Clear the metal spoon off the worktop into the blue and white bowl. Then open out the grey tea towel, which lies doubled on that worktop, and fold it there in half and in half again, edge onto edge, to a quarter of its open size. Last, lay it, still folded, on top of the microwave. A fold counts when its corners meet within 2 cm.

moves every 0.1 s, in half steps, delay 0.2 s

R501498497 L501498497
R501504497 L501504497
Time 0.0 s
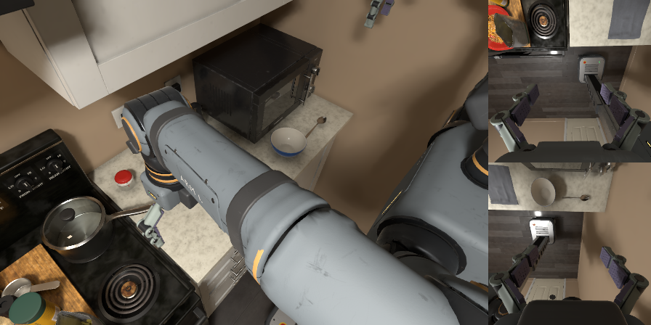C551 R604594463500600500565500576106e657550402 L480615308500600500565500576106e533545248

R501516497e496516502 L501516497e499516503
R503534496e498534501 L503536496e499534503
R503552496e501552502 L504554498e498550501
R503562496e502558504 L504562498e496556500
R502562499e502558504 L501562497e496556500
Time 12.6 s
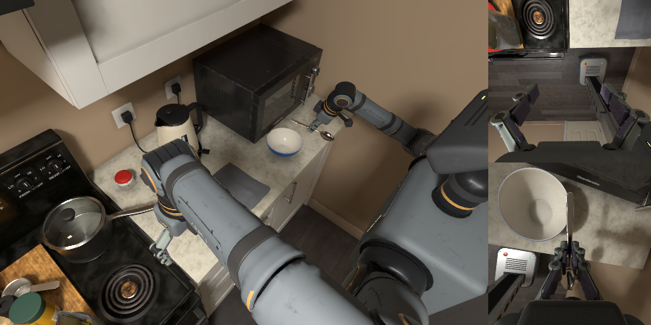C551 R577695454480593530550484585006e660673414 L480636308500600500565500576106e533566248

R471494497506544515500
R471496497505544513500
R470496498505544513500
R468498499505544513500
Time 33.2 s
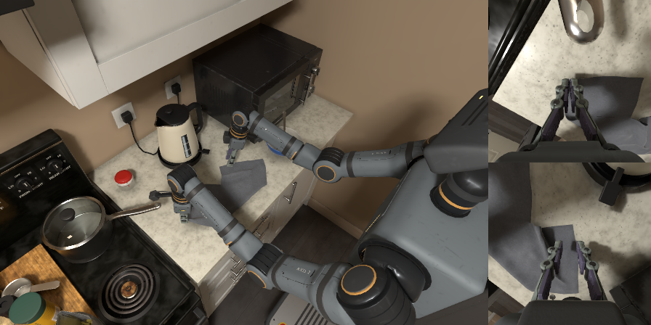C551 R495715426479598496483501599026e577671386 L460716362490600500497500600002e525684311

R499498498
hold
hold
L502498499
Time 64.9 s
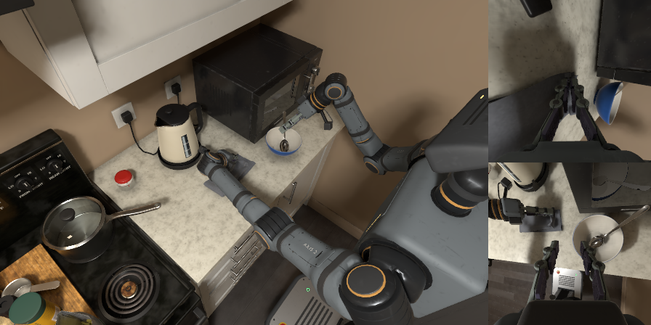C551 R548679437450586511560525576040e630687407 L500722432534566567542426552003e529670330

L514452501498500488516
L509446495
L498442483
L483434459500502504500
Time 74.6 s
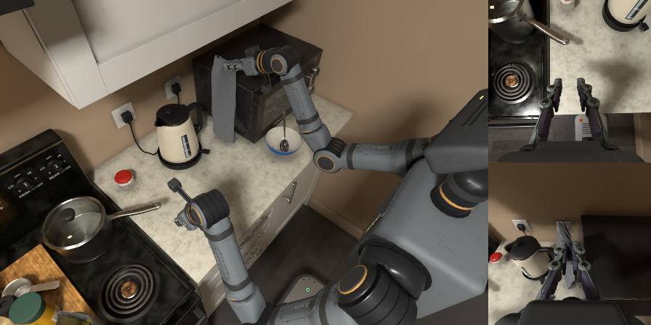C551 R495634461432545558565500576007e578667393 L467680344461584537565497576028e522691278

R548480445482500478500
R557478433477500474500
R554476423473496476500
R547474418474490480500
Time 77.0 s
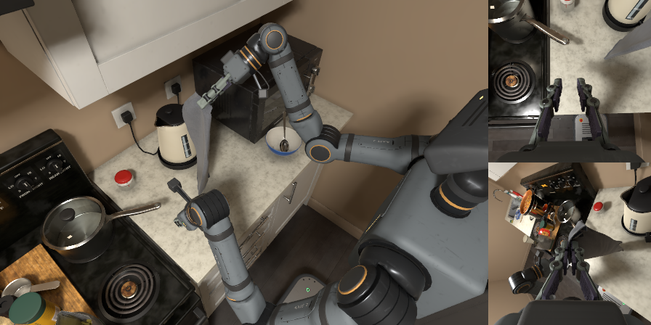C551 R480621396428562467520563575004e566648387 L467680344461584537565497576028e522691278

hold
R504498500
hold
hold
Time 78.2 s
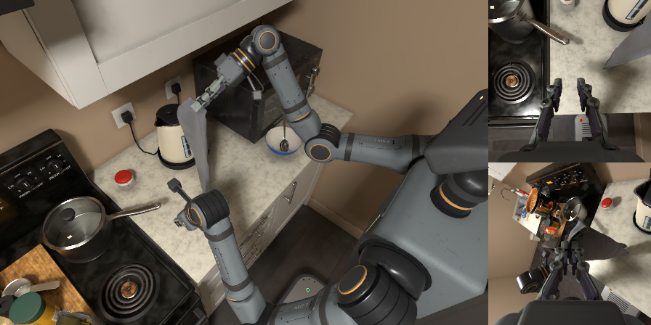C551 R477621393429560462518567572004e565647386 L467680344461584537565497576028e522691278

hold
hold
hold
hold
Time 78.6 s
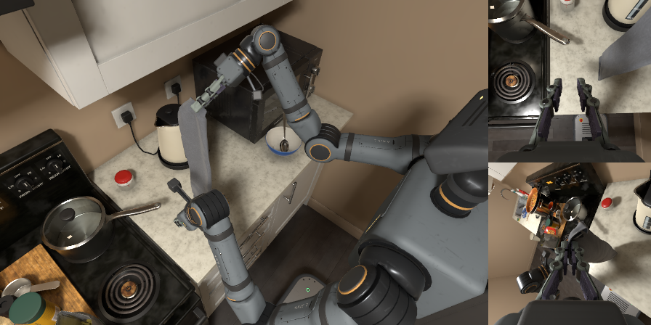C551 R477621393429560462518567572004e565647386 L467680344461584537565497576028e522691278

hold
hold
hold
hold
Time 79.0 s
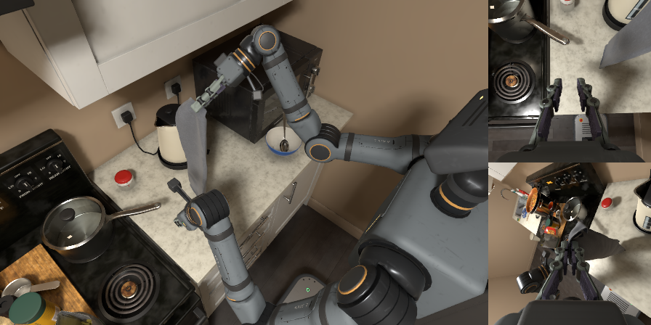C551 R477621393429560462518567572004e565647386 L467680344461584537565497576028e522691278

hold
hold
hold
hold
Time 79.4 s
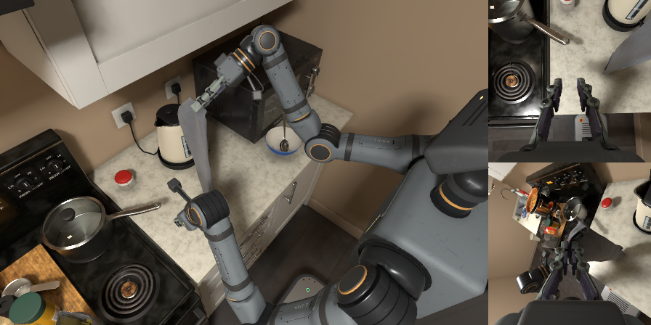C551 R477621393429560462518567572004e565647386 L467680344461584537565497576028e522691278

hold
hold
hold
hold
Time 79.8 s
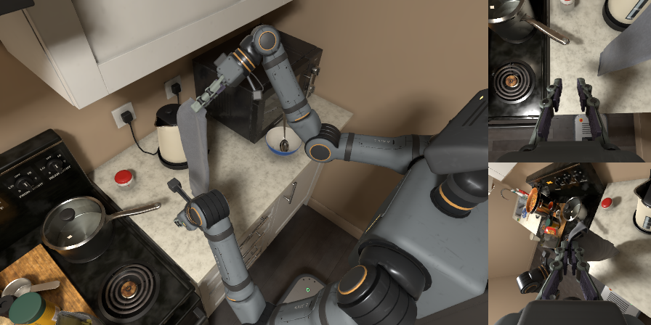C551 R477621393429560462518567572004e565647386 L467680344461584537565497576028e522691278

hold
hold
hold
hold
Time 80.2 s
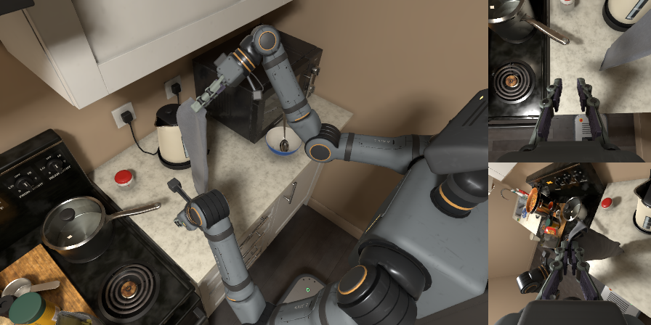C551 R477621393429560462518567572004e565647386 L467680344461584537565497576028e522691278

hold
hold
hold
hold
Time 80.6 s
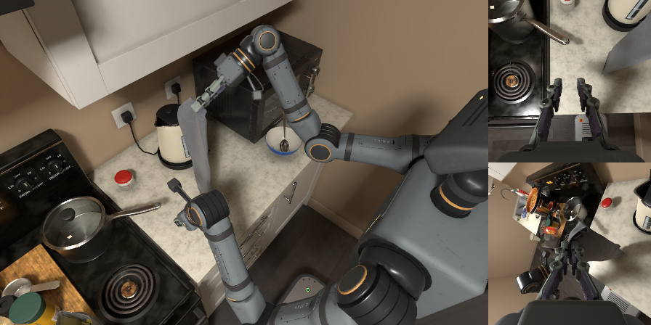C551 R477621393429560462518567572004e565647386 L467680344461584537565497576028e522691278

hold
hold
hold
hold
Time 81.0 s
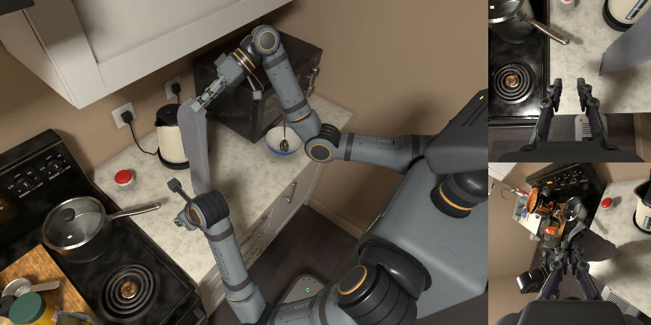C551 R477621393429560462518567572004e565647386 L467680344461584537565497576028e522691278

hold
hold
hold
hold
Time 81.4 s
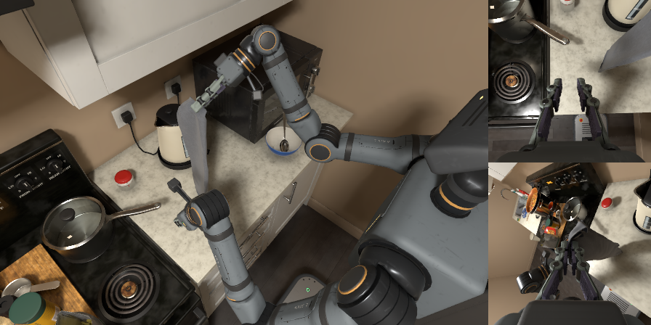C551 R477621393429560462518567572004e565647386 L467680344461584537565497576028e522691278

hold
hold
hold
hold
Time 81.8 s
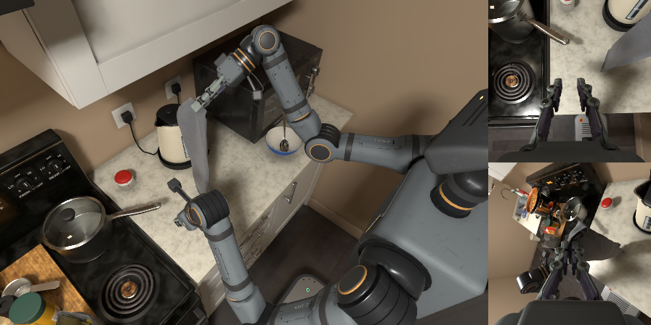C551 R477621393429560462518567572004e565647386 L467680344461584537565497576028e522691278

hold
hold
hold
hold
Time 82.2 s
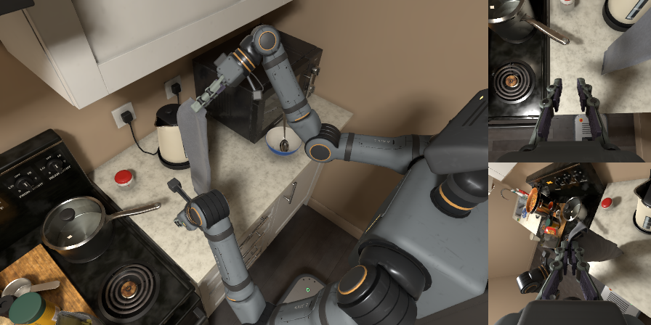C551 R477621393429560462518567572004e565647386 L467680344461584537565497576028e522691278

hold
hold
hold
hold
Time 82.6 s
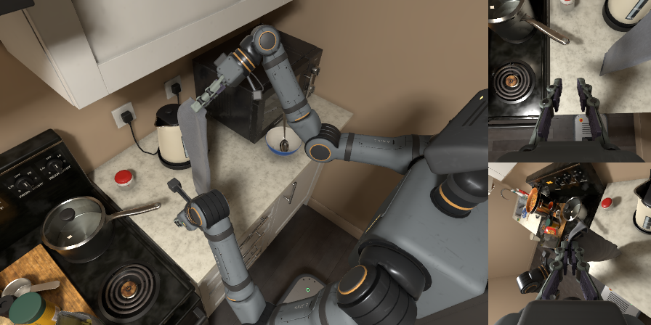C551 R477621393429560462518567572004e565647386 L467680344461584537565497576028e522691278

hold
hold
hold
hold
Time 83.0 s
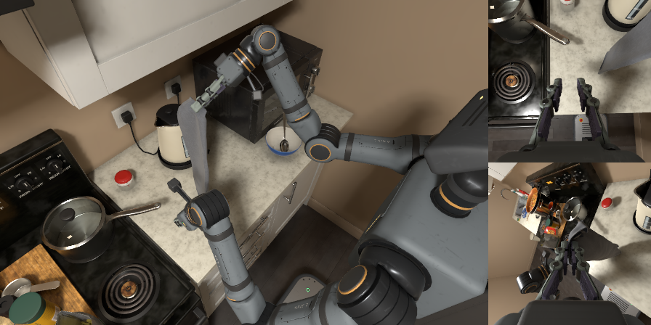C551 R477621393429560462518567572004e565647386 L467680344461584537565497576028e522691278

hold
hold
hold
hold
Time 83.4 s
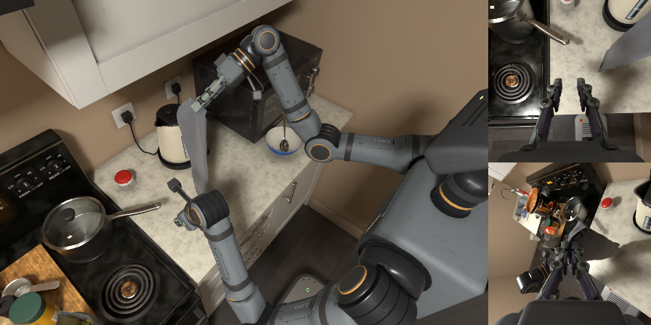C551 R477621393429560462518567572004e565647386 L467680344461584537565497576028e522691278

hold
hold
hold
hold
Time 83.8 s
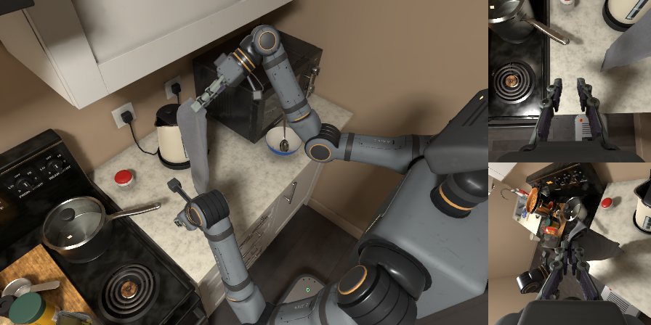C551 R477621393429560462518567572004e565647386 L467680344461584537565497576028e522691278

hold
hold
hold
hold
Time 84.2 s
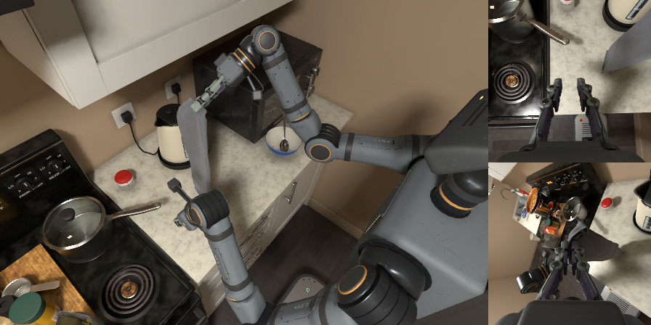C551 R477621393429560462518567572004e565647386 L467680344461584537565497576028e522691278

hold
hold
hold
hold
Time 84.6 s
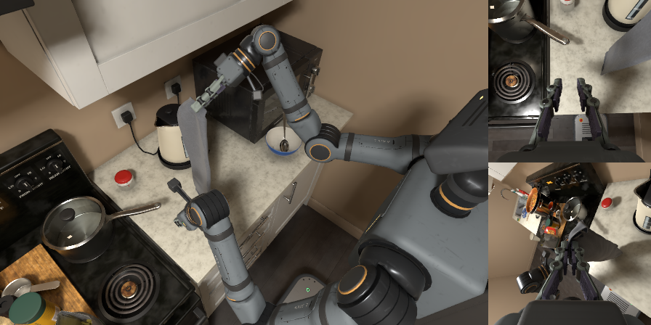C551 R477621393429560462518567572004e565647386 L467680344461584537565497576028e522691278

hold
hold
hold
hold
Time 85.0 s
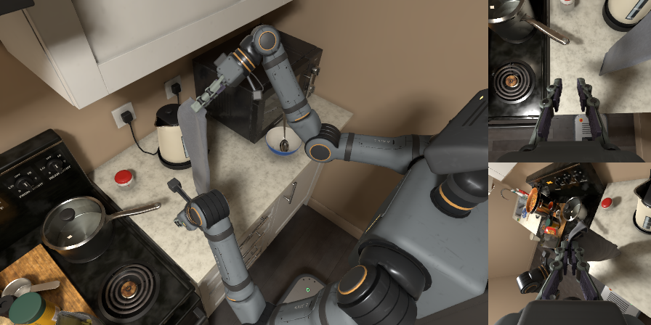C551 R477621393429560462518567572004e565647386 L467680344461584537565497576028e522691278

hold
hold
hold
hold
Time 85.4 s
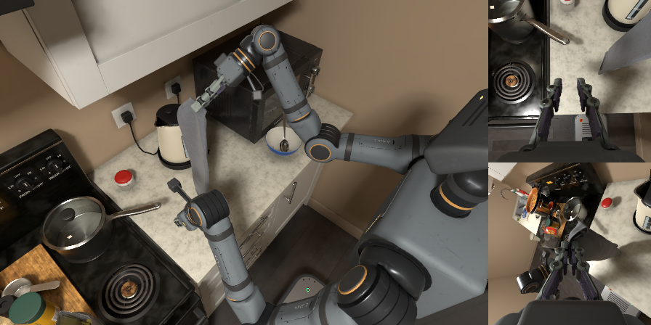C551 R477621393429560462518567572004e565647386 L467680344461584537565497576028e522691278

hold
hold
hold
hold
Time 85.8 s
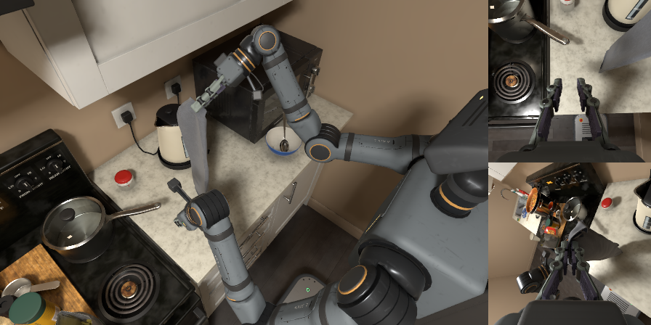C551 R477621393429560462518567572004e565647386 L467680344461584537565497576028e522691278

hold
hold
R504478500
R506462503502502499500
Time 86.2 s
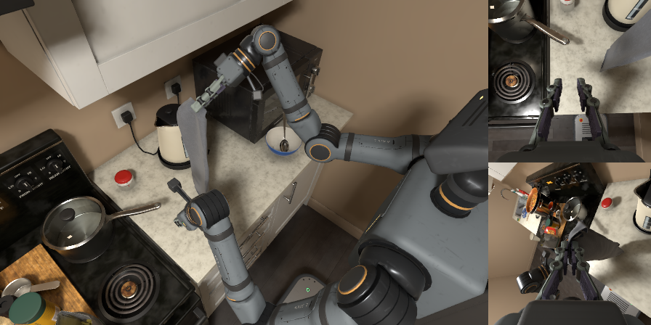C551 R477621393429560462518567572004e565647386 L467680344461584537565497576028e522691278

R517462516508504498500
R529482530515508494500
R540504542520510494500
R544520549523512492500
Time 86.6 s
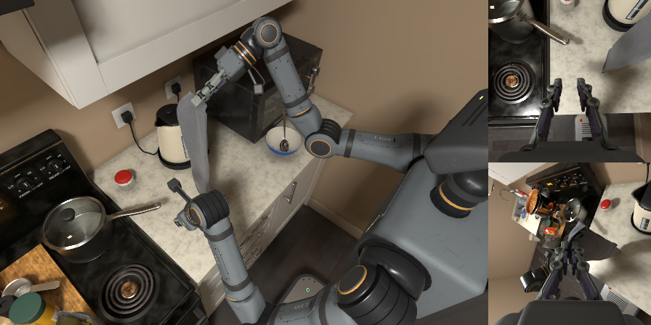C551 R478616394430562465520565573004e565643388 L467680344461584537565497576028e522691278

R545532551524512494500
R545538551524512494500
R545544551523512497500
R546550553522512499500
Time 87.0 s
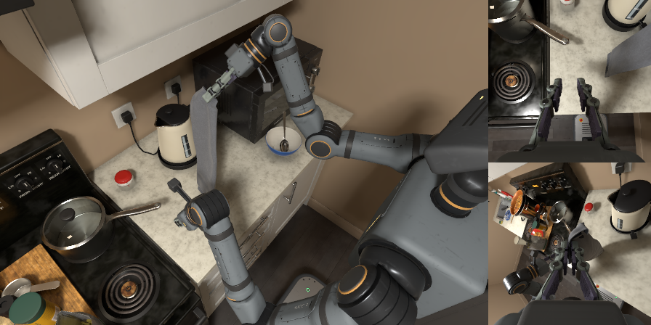C551 R484619401430567476526556579004e566645389 L467680344461584537565497576028e522691278

R546554553523512501500
R546556553522510499500
R545558551520510499500
R543562552519510497500
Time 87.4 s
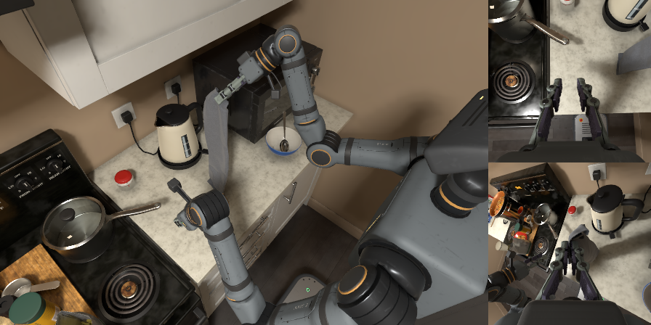C551 R491627409429570489532545583004e568654388 L467680344461584537565497576028e522691278

R546566553518512495500
R546568553518514491500
R548568552517514489500
R547568550513514486500
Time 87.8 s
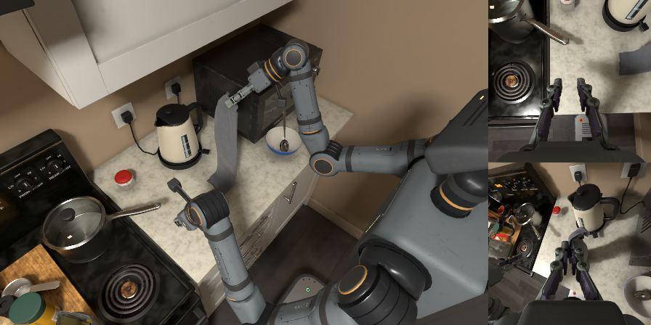C551 R499639419430571503538534586004e573664387 L467680344461584537565497576028e522691278

R545568551512514484500
R543568547511514483500
R541570546509514479500
R539570543508514477500
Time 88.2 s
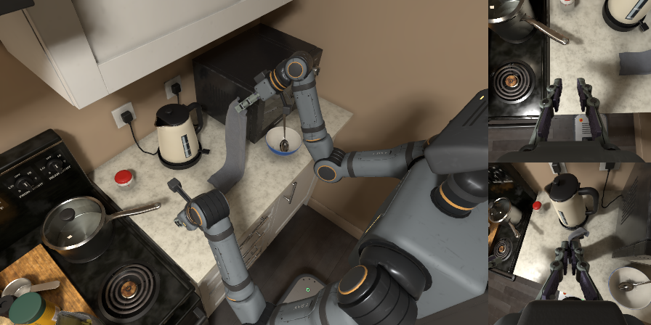C551 R506650428436575514547524585004e578672387 L467680344461584537565497576028e522691278

R535568540507514474500
R534568539506514472500
R534568539504514473500
R534568539504514473500
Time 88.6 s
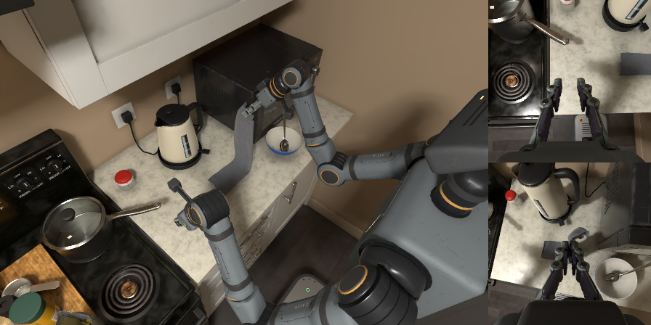C551 R512662435447582522556514582004e582676387 L467680344461584537565497576028e522691278

R532562535503512476500
R527550529503510480500
R519532519502506487500
hold
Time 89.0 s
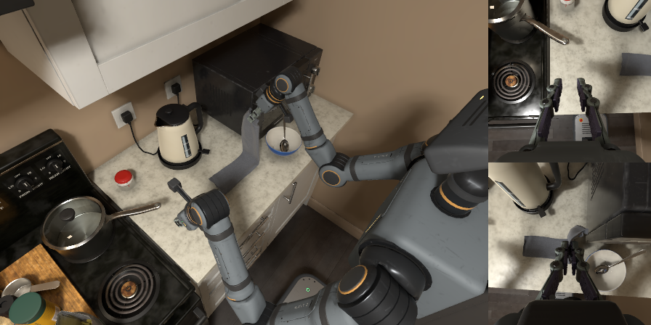C551 R517674441462589527563503578004e584678387 L467680345461584537565497576028e522691278

R505504502
R504498498502500499500
hold
hold
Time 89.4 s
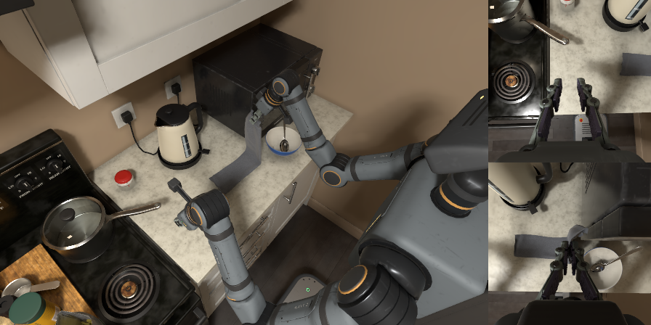C551 R519677443466590528565500576004e585679387 L467680344461584537565497576028e522691278

R502498499
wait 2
R491510482492500498500
R479524464483502498500
R464540445474502498500
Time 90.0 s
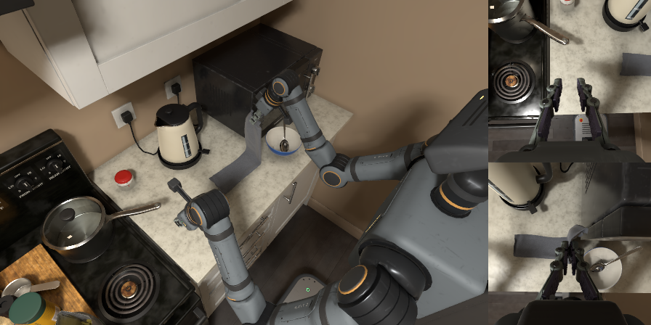C551 R519677443467590529564500576004e585679387 L467680344461584537565497576028e522691278

R457548437470502500500
R457554437468500503500
R460556437466500509500
R463558443465500514500
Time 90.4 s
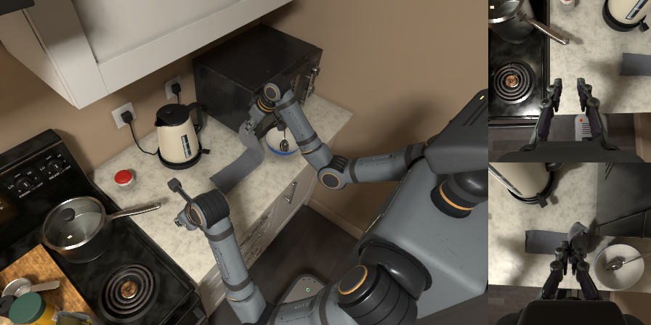C551 R512683435468593516565509575004e582678384 L467680344461584537565497576028e522691278

R465560446465502519500
R466562448467502522500
R467562450468502521500
R469558455471500522500
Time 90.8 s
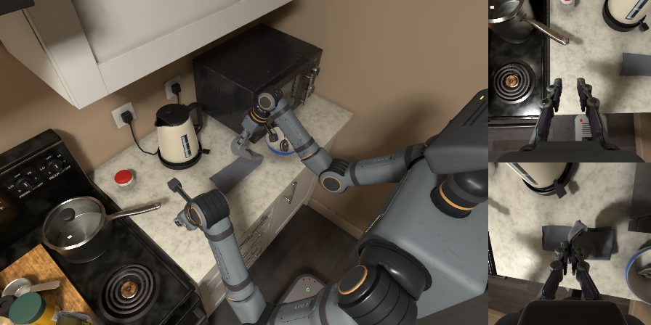C551 R505694425461592498564529571004e583680382 L467680344461584537565497576028e522691278

R473554462474500519500
R478550467477500517500
R480546470479500516500
R482546471482500517500
